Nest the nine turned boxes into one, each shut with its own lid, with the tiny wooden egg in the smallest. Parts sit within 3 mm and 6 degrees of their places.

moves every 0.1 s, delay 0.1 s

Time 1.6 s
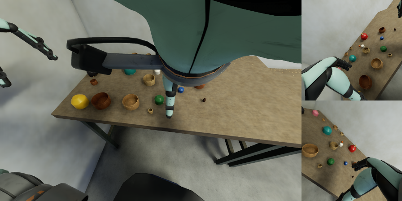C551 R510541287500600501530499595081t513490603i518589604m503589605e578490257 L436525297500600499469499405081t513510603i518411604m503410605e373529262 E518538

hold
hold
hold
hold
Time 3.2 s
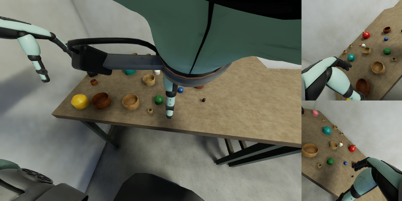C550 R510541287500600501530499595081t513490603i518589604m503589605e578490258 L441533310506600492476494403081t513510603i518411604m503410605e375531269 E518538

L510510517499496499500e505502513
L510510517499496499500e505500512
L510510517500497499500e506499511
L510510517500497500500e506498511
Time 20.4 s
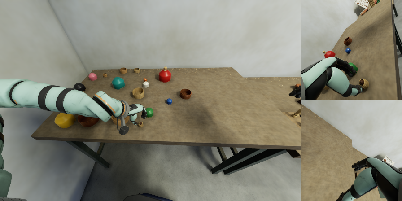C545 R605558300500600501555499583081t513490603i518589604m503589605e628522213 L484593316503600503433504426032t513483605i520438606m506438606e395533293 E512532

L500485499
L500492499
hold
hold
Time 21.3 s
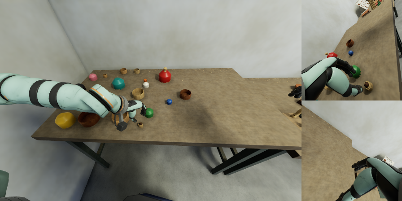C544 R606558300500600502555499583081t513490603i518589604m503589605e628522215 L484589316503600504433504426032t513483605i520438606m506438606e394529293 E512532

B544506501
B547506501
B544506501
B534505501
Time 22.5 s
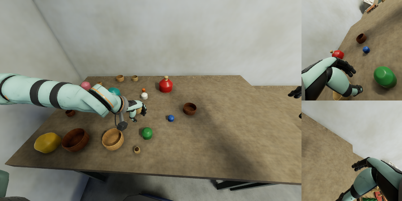C545 R606558300500600501555499583081t513490603i518589604m503589605e628521214 L484589316502600503433504426032t513483605i520438606m506438606e394529292 E512532

hold
hold
hold
L500501508
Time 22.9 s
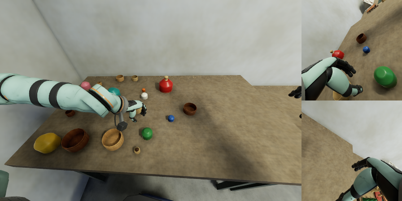C544 R605558300500600502555499583081t513490603i518589604m503589605e628522214 L484589316503600503433504426032t513483605i520438606m506438606e394529292 E512532

L500502516
L499501526
L499501535500499501500t500501500i500499500m500499500
L498501543499499501500t500507500i500493500m500493500
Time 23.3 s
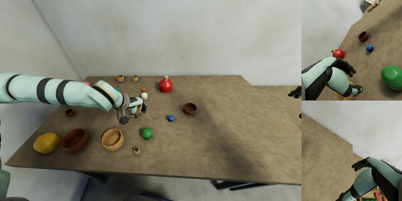C545 R605558300500600501555499583081t513490603i518589604m503589605e628521214 L484590323502600503433504426032t513483605i520438606m506438606e395530293 E512532

L498500549
L499499552
L499497552500499501500
L499496550
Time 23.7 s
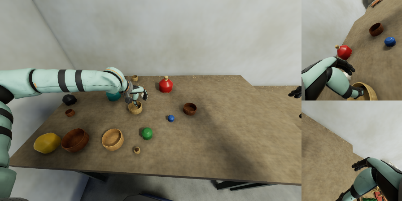C545 R605558300500600501555499583081t513490603i518589604m503589605e628521213 L484591344501600501433502426044t512489605i520432606m506432606e400533297 E512532

L499497549
L499500549501499501500e526510516
L500503547500499501500e531511517
L501508541
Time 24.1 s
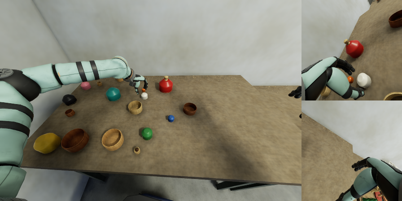C545 R605558300500600502555499583081t513490603i518589604m503589605e628521213 L484590367500600500434499425046t512490605i520431606m506431606e410536304 E512532

L500514534
L499515521
L499513509
L499507502
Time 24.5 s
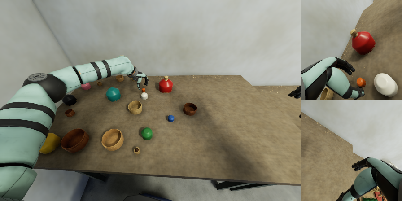C545 R605558300500600501555499583081t513490603i518589604m503589605e628521213 L484596382499600499434499425046t512490605i520431606m506431606e420543309 E512532

L499501500
hold
hold
L500504499t500496500i500502500m500503500
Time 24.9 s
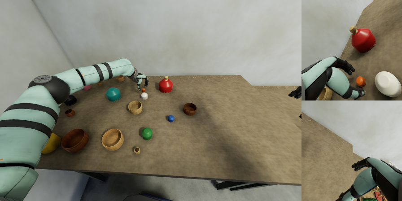C545 R605558300500600501555499583081t513490603i518589604m503589605e628521213 L484599383499600500434499425046t512490605i520431606m506431606e421545309 E512532

L501509500t500494500i500505500m500505500
L501510500m500506500
L500509499t500499500i500501500m500501500
L499505498t500494499i500503499m499503499
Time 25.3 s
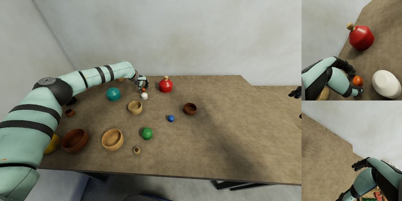C545 R605558300500600501555499583081t513490603i518589604m503589605e628521213 L485603384499600500434499425036t513485605i520436606m506436606e422547310 E512532

Lt500499500m500501500
Lt500496499i500503499m500503499
Lt500501500i500501500m500501500
hold
L499498500
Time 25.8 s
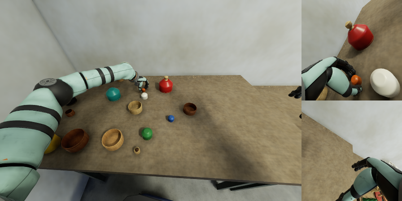C545 R605558300500600501555499583081t513490603i518589604m503589605e628521213 L485604383499600500434499425031t513482604i520438605m506439605e422547310 E512532

Lt500498500i500502500m500502500
Lt500495500i500504500m500505500
hold
Lt500496500i500504500m500505500
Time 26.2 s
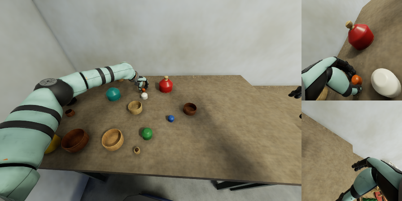C545 R605558300500600501555499583081t513490603i518589604m503589605e628521213 L484604384499600500434499425026t513480604i520441605m505441605e422548310 E512532

Lt500496500i500504500m500505500
Lt500496500i500504500m500505500
Lt500496500i500504500m500505500
Lt500499500i501500500m500501500
Lt500495499i500501500m500502499
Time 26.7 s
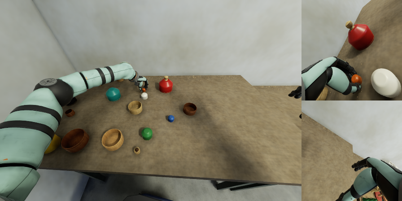C545 R605558300500600501555499583081t513490603i518589604m503589605e628521213 L484604384499600500434499425018t513477605i520445605m505447606e422548310 E512532

Lt501491497i500503499m500503498
Li499503499
Lt500491498i499505499m500505499
Lt500492498m500505498
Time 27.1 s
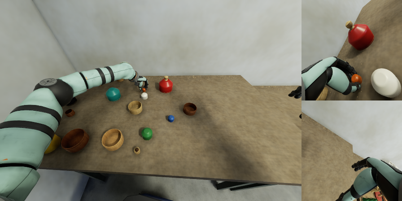C545 R605558300500600501555499583081t513490603i518589604m503589605e628521213 L484604384499600500434499425017t513475604i520445605m506447605e422548310 E512532

hold
hold
L499491499
L500481499
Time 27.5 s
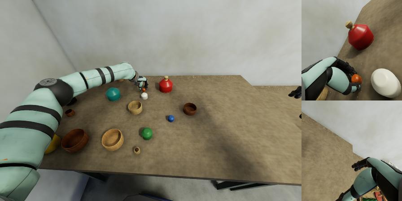C545 R605558300500600501555499583081t513490603i518589604m503589605e628521213 L485604384499600500434499425017t513476604i520446605m506447605e422548310 E512532

L500472499
L500468499
L500472499
L499480499
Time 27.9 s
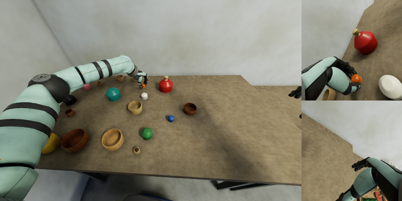C545 R605558300500600501555499583081t513490603i518589604m503589605e628521213 L485593384499600500434500425017t513476604i520446605m506447605e422543309 E512532

L499489499e504494501
hold
L499498499
hold
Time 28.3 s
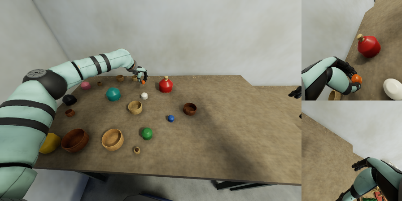C545 R605558300500600501555499583081t513490603i518589604m503589605e628521213 L485588384499600500434499425017t513476604i520446605m506447605e422540309 E512532

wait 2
B496501500
B485504500
L498497497500500500500 B470507499
B458510499
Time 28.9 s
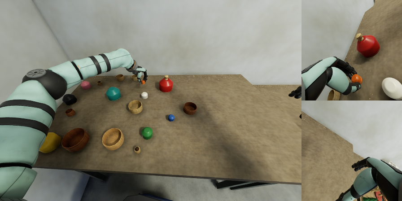C545 R605559299499600501555500583081t513490603i518589604m503589605e627521211 L484589383499600499434499425017t513476604i520446605m506447605e421539307 E512532

B451512499
B451512499
B456510499
B467508499
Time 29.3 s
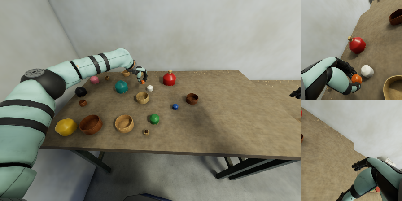C544 R605558300500600502555498583081t513490603i518589604m503589605e629522214 L485587384499600500434500425017t513476604i520446605m506447605e422540310 E512532

B483504500
hold
hold
hold
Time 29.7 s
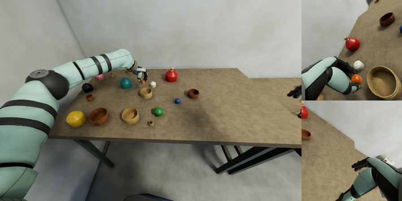C544 R606558301500600502556499583081t513490603i518589604m503589605e629522215 L485588385499600500434499425017t513476604i520446605m506447605e424541311 E512532

hold
hold
Lt502492498m500503499
hold
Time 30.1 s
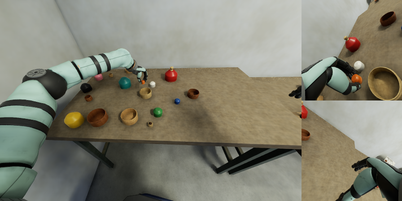C545 R605558300500600502555499583081t513490603i518589604m503589605e628522213 L485588384499600500434499425017t513476604i520446605m506447605e422540309 E512532

hold
hold
L499498497
L500499489
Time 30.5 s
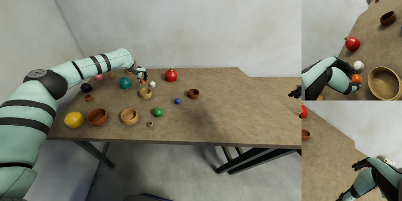C545 R605559300500600501555499583081t513490603i518589604m503589605e628521213 L485588384499600499434499425017t514476604i520445605m506447605e422540309 E512532

L501500481
L504500471500499499500
L506500461t500492498
L507498454
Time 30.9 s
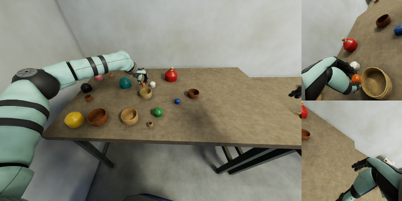C545 R605558300500600501555499583081t513490603i518589604m503589605e628521213 L486589376500600500435500424017t514476604i520445605m506447605e417538307 E512532

L508496450499500499500
L507495448499499498500
L506495448
L506496449499500499500e491489492
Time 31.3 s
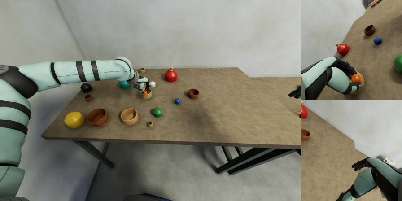C545 R605558300500600501555499583081t513490603i518589604m503589605e628521213 L489588355501600501436501423017t514476604i520445605m506447605e408532302 E512532

L507497450499500499500
L508499450499499499500
L508501450
L508506455499500499500
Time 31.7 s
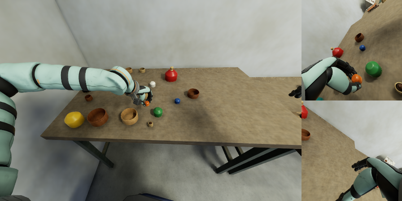C545 R605558300500600501555499583081t513490603i518589604m503589605e628521213 L492587333503600501437503423017t514476604i520445605m506447605e404528299 E512532

L507511464499500499500
L505515477
L503515489
L501509496
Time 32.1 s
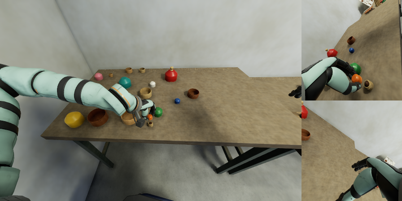C545 R605558300500600501555499583081t513490603i518589604m503589605e628521214 L496592318504600500437503422017t514476604i520445605m506447605e406530301 E512532

hold
hold
hold
L499501498
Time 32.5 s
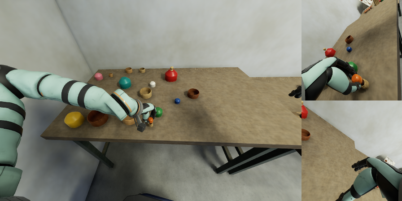C545 R605558300500600501555499583081t513490603i518589604m503589605e628521213 L496595317504600500437502422017t514476604i520445605m506447605e407531301 E512532

L499505498
L499506499
L499505499t499492498i499505498m500503500
L499502499
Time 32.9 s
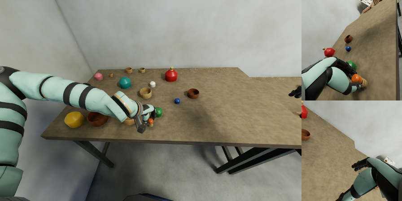C545 R605558300500600501555499583081t513490603i518589604m503589605e628521213 L496597317504600500437502422017t513476604i520445605m506447605e407533302 E512532

hold
hold
L500500499501500501500
L501502499502500502500
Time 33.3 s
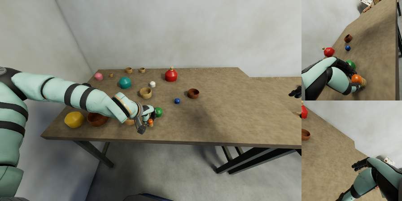C545 R605558300500600501555499583081t513490603i518589604m503589605e628521213 L496598317504600500437502422017t512475604i520446605m506447606e407534302 E512532

hold
L500501499
L499502499t502492498m499504498
Lt502494499i500504499m500503499
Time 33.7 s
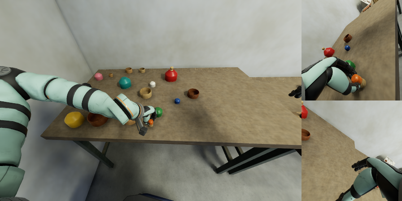C545 R605558300500600501555499583081t513490603i518589604m503589605e628521214 L496599317502600501437503423017t512475604i520446605m506447606e408534303 E512532

L499501500t500498500i500501500m500501500
Lt499500500i500499500m501499501
Lt499501500m500498500
Lt500502500i500498500m500497500
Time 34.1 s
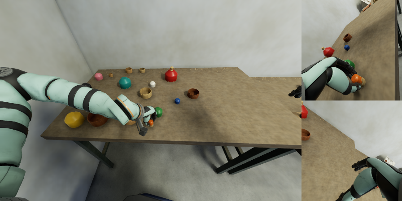C545 R605558300500600501555499583081t513490603i518589604m503589605e628521213 L496599317502600501437502423018t512477605i520445605m506447606e408535303 E512532

Lt500502500i500497500m500497500
Lt500505500i500494500m500493500
Lt500506499i500494500m500492499
Lt501505500
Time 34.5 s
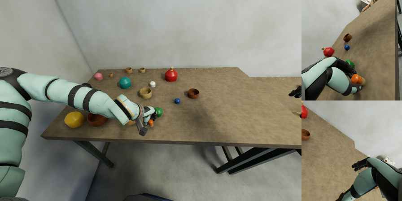C545 R605558300500600501555499583081t513490603i518589604m503589605e628521213 L496599317502600501437503422025t512479605i520441605m506443606e408535303 E512532

hold
hold
hold
L499498499
L499494499499500501500
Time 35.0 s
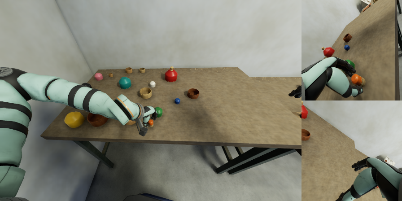C545 R605558300500600501555499583081t513490603i518589604m503589605e628521213 L496599317502600501437503422035t513484605i520437605m506436605e408535303 E512532

L500489499499500502500
L500487499499500502500
L500488499499500502500
L500492499
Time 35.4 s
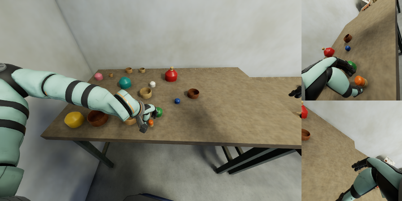C545 R605558300500600501555499583081t513490603i518589604m503589605e628521213 L496595316500600500437500422035t513484605i520437605m506436605e409531302 E512532

hold
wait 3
L499499499
L499500499t500496500i500502500m500503500
Lt500490500i500508500m500508500
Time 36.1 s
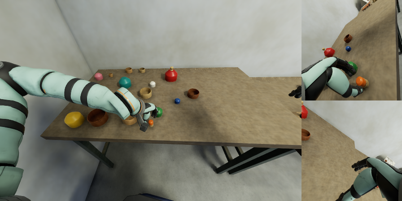C545 R605558300500600501555499583081t513490603i518589604m503589605e628521213 L496594316499600499437499422035t513484605i520437605m506437605e409530302 E512532

Lt500487500i500511500m500512500
Lt500489500i500512500m500512500
Lt500495499i499502500m499502500
Lt501485495i499507498m499506497
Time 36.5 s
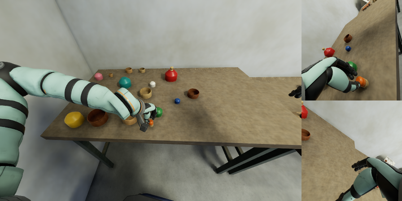C545 R605558300500600501555499583081t513490603i518589604m503589605e628521213 L496595316499600499437499422011t513472605i520449605m506449605e409530302 E512532

Lt500499500i500501500m500501500
Lt501491497i499506498m500506498
Lt502486494i499508497m500509497
Lt500503501i500499501m500499501
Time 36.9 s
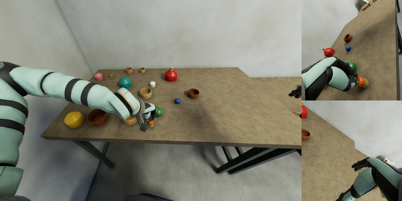C545 R605558300500600501555499583081t513490603i518589604m503589605e628521213 L496595316499600499437499422000t513464602i519453604m505452604e409530302 E512532

Lt500499500i500501500m499500500
L500500499t499509503i500498501m500497502e502499501
L500502499e503499501
L500504499
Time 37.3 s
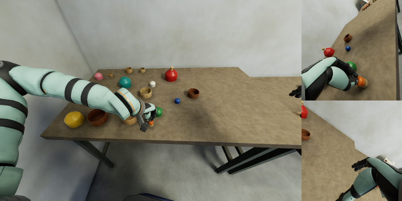C545 R605558300500600501555499583081t513490603i518589604m503589605e628521213 L496595316499600499437499422000t513465603i519453605m505453604e410530302 E512532

L499505499
L499506498
L499506499
L499506499m500499501
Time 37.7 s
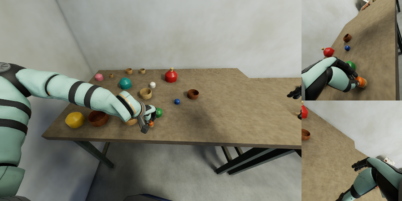C544 R606559301500600501555499583081t513490603i518589604m503589605e628522214 L497597317499600500437499423005t513469604i520452605m505452605e410532304 E512532

L499505499
L499502499
L499499499
L499497499t500502501
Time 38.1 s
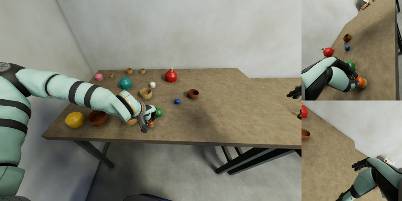C544 R606559301500600501555499583081t513490603i518589604m503589605e628522214 L497597317499600500437499422005t512469604i520452605m505452605e410532304 E512532

L499494498t500506501i500496501m500496501
Lt501512501i500491501m500491500
L500497498t501515500i500486500m500486500
L500498499t500510499m500489499
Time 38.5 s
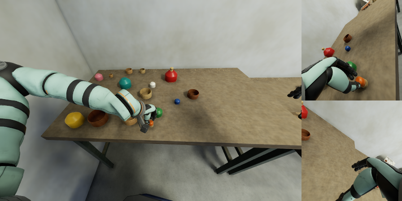C544 R606559300500600501555499583081t513490603i518589604m503589605e628522214 L497596316499600499437499422019t513477605i520446606m505446606e410530303 E512532

hold
hold
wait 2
L499499499
L499503499
